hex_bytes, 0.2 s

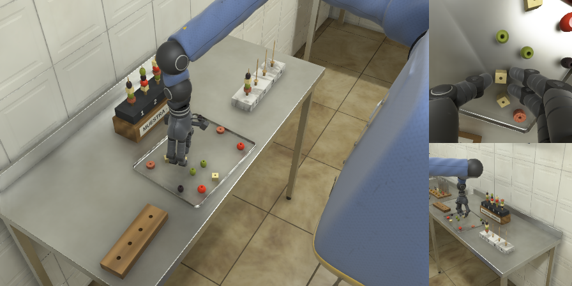R -97 1029 979, 0 100 0, -29 0 -96, 26, tips 0 -25 176, 15 23 178, -15 23 178. Base. Camera 1070, 0 71 71, 100 0 0

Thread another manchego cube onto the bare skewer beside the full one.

7F97FD871800800800D58800800800800800800800800800800800800
